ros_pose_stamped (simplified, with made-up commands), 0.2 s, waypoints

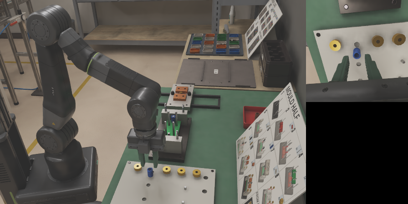R 385 -231 59, 1 0 -100, 94 -34 1, 32. Camera 349 -964 742, 7 85 -53, 99 -13 -7
pose: {position: {x: 0.3851, y: -0.2310, z: 0.0587}, orientation: {x: 0.817, y: 0.577, z: 0.002, w: 0.003}}
gripper: {position: 0.0317}

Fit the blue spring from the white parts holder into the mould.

pose: {position: {x: 0.3848, y: -0.2308, z: 0.0573}, orientation: {x: 0.817, y: 0.576, z: 0.002, w: 0.003}}
